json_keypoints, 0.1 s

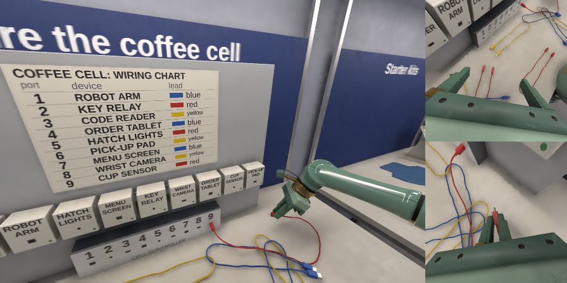R 495 -437 92, 29 40 -87, 82 -58 0, 11. L 425 316 215, 29 -57 -77, -89 -45 0, 110. Base. Head -24 20. Camera 174 -38 540, 86 -38 -34, -40 -92 0
{"right": {"points": [460.8, -484.7, 197.2, 482.4, -428.2, 92.4, 507.7, -446.2, 92.5]}, "left": {"points": [389.6, 384.6, 307.6, 366.7, 286.7, 215.4, 482.5, 345.7, 215.5]}, "base": [0.0, 0.0, 0.000], "head": [-0.414, 0.351]}

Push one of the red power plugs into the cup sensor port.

{"right": {"points": [451.8, -460.0, 210.0, 485.1, -410.1, 105.6, 499.7, -423.8, 105.6]}, "left": {"points": [389.3, 384.7, 307.8, 366.4, 286.8, 215.5, 482.2, 345.9, 215.7]}, "base": [0.1, 0.0, 0.000]}
